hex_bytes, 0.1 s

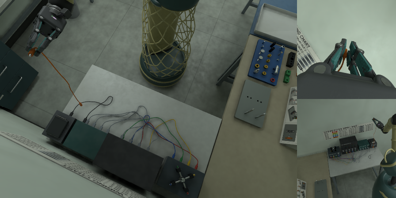R -330 477 332, -7 -26 -96, -69 -68 23, 13. Base. Camera 1175, 2 95 32, 100 -2 0

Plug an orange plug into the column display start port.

800800800800800800F00800800800
